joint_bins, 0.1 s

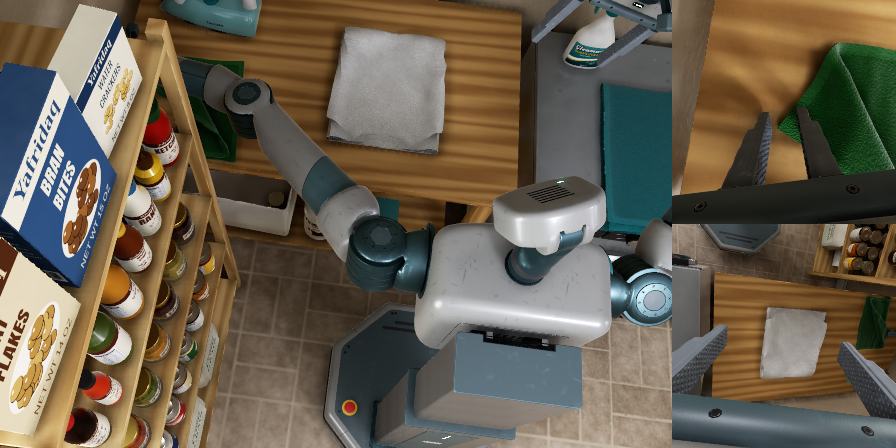R joints 125 26 -68 94 -49 103 -94, 439 -43 1455, 0 31 -95, 0 95 31, 128. L joints 77 38 101 35 114 73 -61, 598 843 883, 35 2 -94, 30 -95 9, 30. Torso joints 755. Camera -327 325 2403, 37 0 -93, 12 -99 5

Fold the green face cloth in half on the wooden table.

128 128 128 128 128 128 128 255 128 128 128 128 128 128 128 60 128
